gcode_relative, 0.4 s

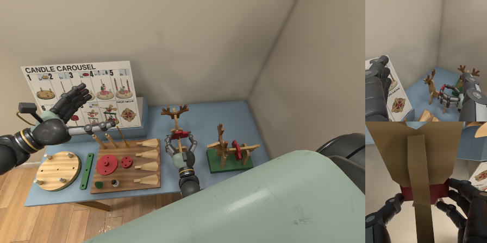R 445 -137 138, 98 -18 0, 18 98 2, 78, tips 0 -49 144, 23 46 146, 0 47 147, -23 26 145. L 477 97 414, 36 -93 -7, -93 -36 -5, 126, tips 0 76 145, 23 -74 147, 0 -74 147, -23 -74 147. Base. Camera 118 -25 778, 51 -21 -83, -37 -93 0

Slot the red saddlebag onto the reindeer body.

T1 G91 G1 X-0.1 Y0.2 Z-6.8 A0.0 B0.0 C0.0 S62.8
